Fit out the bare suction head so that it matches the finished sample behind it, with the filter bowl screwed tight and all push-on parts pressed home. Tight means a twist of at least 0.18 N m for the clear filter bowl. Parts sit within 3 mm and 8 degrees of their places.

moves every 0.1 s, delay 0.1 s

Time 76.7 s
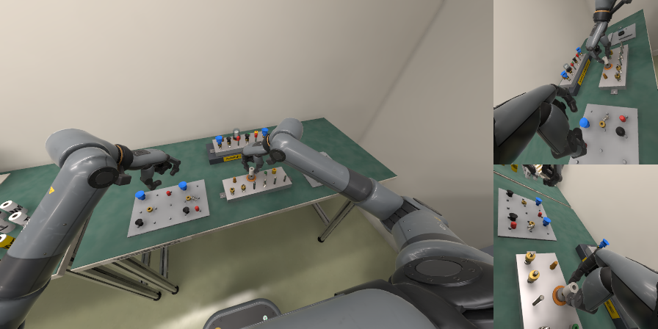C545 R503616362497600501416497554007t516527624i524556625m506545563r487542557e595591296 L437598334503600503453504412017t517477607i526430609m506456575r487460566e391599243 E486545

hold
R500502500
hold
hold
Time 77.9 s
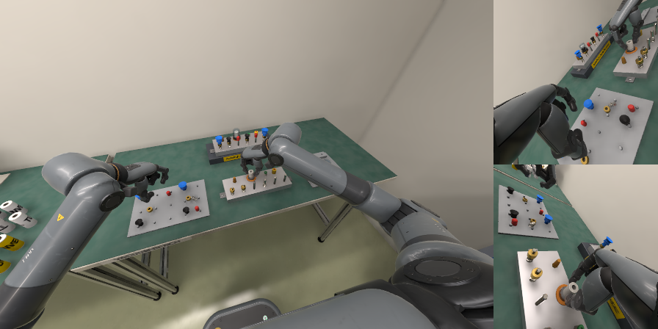C545 R504618361497600501416497554012t517524624i525558625m506545564r486543557e596591296 L426609330502600504488504401020t517479607i526428609m506456575r487460566e392604229 E486545

R538482508500491500500t500487500i502518500m500500506r500497506 L486517495500482500500
R550492510500489500500t500489500i502517500m500500506r500498507 L487517494500482500500
R556498511500488500500t500494500m500500506r500499505 L487518495500482501500
R557500512500488500500t500499500m500499505r500500504 L487519496500482501500
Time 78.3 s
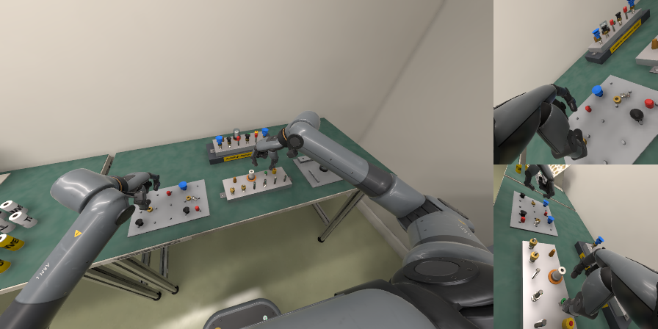C545 R521612365497600501409496542033t517511624i526577625m506545570r487540564e605584291 L420617328501600504515504401020t517479607i526428609m506456575r487460566e395608224 E486545

R556502512500488500500t500502500i500501500 L487519496499482500500
R555502511499488500500m500500502 L488519495499483500500
R555501510499488500500 L490519496500487500500
R555500510500488500500 L492519496500491501500
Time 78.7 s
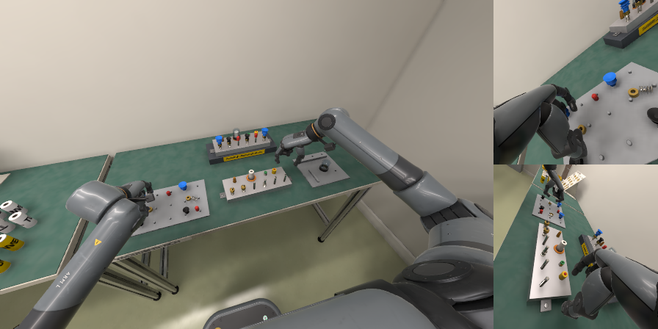C545 R545612370496600500403496525033t517512624i527580625m506544574r487540566e609580288 L415625326500600504540503408020t517479607i526428609m506456575r487460566e399611221 E486545

R554501511500489499500 L495512498500495501500
R553501512500488499500
R552501512499488499500
R550503511499489499500
